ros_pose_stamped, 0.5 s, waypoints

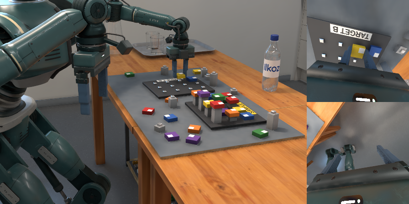R 355 -324 973, 0 0 -100, 0 -100 0, 110. L 430 509 796, 0 0 -100, 86 52 0, 35. Base. Camera 678 -1183 1308, -20 92 -35, 98 21 0
right_pose: {position: {x: 0.3549, y: -0.3242, z: 0.9734}, orientation: {x: 1.000, y: 0.000, z: 0.000, w: 0.000}}
right_gripper: {position: 0.1100}
left_pose: {position: {x: 0.4299, y: 0.5088, z: 0.7956}, orientation: {x: -0.491, y: -0.871, z: -0.001, w: 0.001}}
left_gripper: {position: 0.0354}
base: {forward: 0.0000, left: 0.0000, turn_left: 0.000}

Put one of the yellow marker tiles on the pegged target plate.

right_pose: {position: {x: 0.3549, y: -0.3241, z: 0.9737}, orientation: {x: 1.000, y: 0.000, z: 0.000, w: 0.000}}
left_pose: {position: {x: 0.4297, y: 0.5096, z: 0.7871}, orientation: {x: -0.490, y: -0.872, z: 0.000, w: 0.000}}
left_gripper: {position: 0.0271}
base: {forward: 0.0001, left: 0.0001, turn_left: 0.000}
